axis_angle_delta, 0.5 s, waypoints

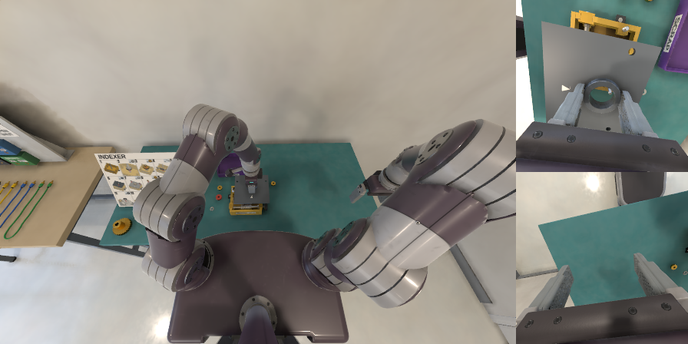R 266 -392 305, 0 0 -100, 0 100 0, 94. L 395 28 173, 1 1 -100, 100 3 1, 54. Base. Head 0 57. Camera 12 0 873, 54 0 -84, 0 -100 0

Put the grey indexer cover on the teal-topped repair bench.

right position: 0.0 -0.1 0.0; rotation: 0.93 -0.33 0.18 0.1
left position: -0.2 -14.7 -4.4; rotation: -0.77 0.63 -0.04 0.3; gripper: 4.5
base: 0.0 0.0 0.0
